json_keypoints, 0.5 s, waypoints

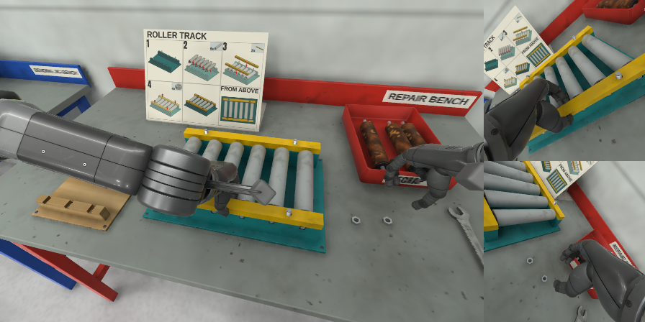R 490 -234 95, 0 0 -100, 87 49 0, 44, tips 15 17 124, 24 76 126, 7 76 125, -10 40 66, -22 39 60. L 417 113 70, 1 -2 -100, -100 2 -1, 23, tips 15 -27 124, 24 -64 126, 7 -64 125, -10 -43 56, -22 -42 51. Base. Camera 158 17 463, 69 16 -70, 20 -98 -3
{"right": {"points": [490.0, -233.9, 214.7, 462.1, -249.9, 94.8, 518.0, -218.6, 94.7], "thumb": [15.3, 17.1, 124.2], "index": [23.8, 76.4, 125.9], "middle": [6.6, 76.1, 125.4], "ring": [-10.0, 40.2, 65.7], "little": [-21.7, 38.8, 59.6]}, "left": {"points": [415.9, 116.1, 189.7, 396.1, 113.7, 69.5, 438.6, 112.9, 70.1], "thumb": [15.3, -26.7, 124.3], "index": [23.8, -64.1, 125.9], "middle": [7.0, -64.3, 125.3], "ring": [-9.9, -42.7, 56.1], "little": [-21.9, -41.9, 50.6]}, "base": [0.0, 0.0, 0.000]}

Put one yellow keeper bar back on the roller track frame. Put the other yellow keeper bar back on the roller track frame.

{"right": {"points": [490.2, -233.9, 214.6, 462.0, -249.9, 94.6, 518.3, -218.3, 94.6], "thumb": [15.4, 16.4, 124.2], "middle": [6.5, 76.3, 125.3], "ring": [-10.0, 40.1, 65.4], "little": [-21.5, 38.8, 59.6]}, "left": {"points": [415.7, 116.3, 188.7, 383.8, 114.0, 68.4, 450.1, 112.9, 69.1], "thumb": [15.2, -16.5, 124.3], "index": [24.0, -77.0, 125.8], "middle": [6.5, -79.6, 124.9], "ring": [-9.9, -40.7, 60.1], "little": [-21.9, -40.8, 53.2]}, "base": [0.0, -0.1, 0.000]}
